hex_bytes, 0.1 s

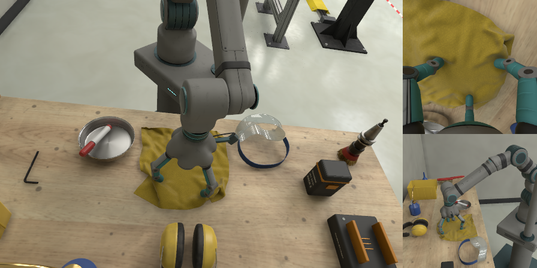R 53 636 362, -1 100 -2, -26 -2 -96, 125, tips 0 -75 178, 62 36 179, -62 34 179. Camera 654, 12 78 62, 99 -15 0

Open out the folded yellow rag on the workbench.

7FF80F8018008008003E48007F08008138078007E680D7FB
